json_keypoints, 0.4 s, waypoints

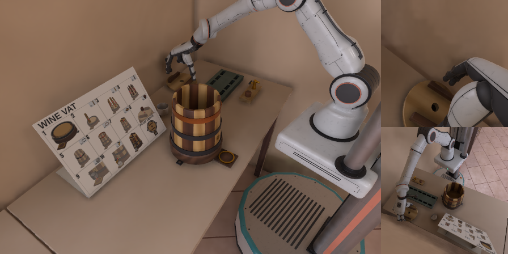R 811 87 827, 0 0 -100, 96 28 0, 130, tips 21 -9 177, 34 142 178, 9 142 178, -14 57 93, -30 55 84. Camera -69 865 1533, 53 -51 -68, -69 -72 0
{"arm": {"points": [810.2, 87.3, 947.2, 738.8, 65.8, 827.0, 882.7, 108.3, 827.5], "thumb": [21.1, -9.3, 176.6], "index": [33.8, 142.1, 178.2], "middle": [9.3, 141.9, 178.0], "ring": [-14.2, 57.2, 93.5], "little": [-30.0, 55.3, 84.3]}}

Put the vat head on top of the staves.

{"arm": {"points": [812.1, 84.2, 945.6, 740.4, 62.4, 825.6, 883.7, 105.7, 825.5], "thumb": [21.2, -9.3, 176.6], "index": [33.7, 141.3, 178.2], "middle": [9.2, 142.1, 178.0], "ring": [-14.2, 57.3, 93.2], "little": [-29.7, 55.3, 84.3]}}
